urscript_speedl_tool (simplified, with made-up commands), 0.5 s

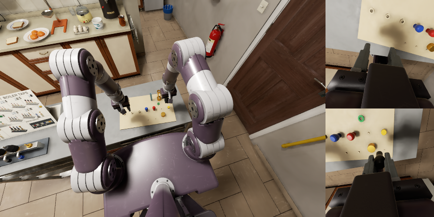R 35 718 440, 0 100 0, 96 0 27, 24. L -249 715 362, 0 100 0, 96 0 27, 44. Base. Camera 1714, 0 89 46, 100 0 0

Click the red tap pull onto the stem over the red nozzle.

right: speedl(in_tool([-0.045, 0.080, -0.073, 0.00, 0.00, 0.00]), a=5)
right: rq_move(207)
left: speedl(in_tool([0.028, 0.158, 0.049, 0.00, 0.00, 0.00]), a=5)
left: rq_move(135)
set_base([0.000, 0.000, 0.000])
